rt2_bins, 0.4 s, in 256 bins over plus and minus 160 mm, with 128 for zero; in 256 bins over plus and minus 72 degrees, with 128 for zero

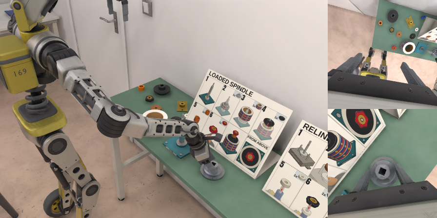R 403 -644 42, 39 -33 -86, -64 -77 0, 66. L 404 -12 471, 0 0 -100, 0 -100 0, 110. Base. Camera -264 -1153 893, 51 63 -58, 78 -63 0

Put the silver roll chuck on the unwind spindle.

0 128 128 129 128 128 129 187 128 128 128 128 128 128 0 128 128 128
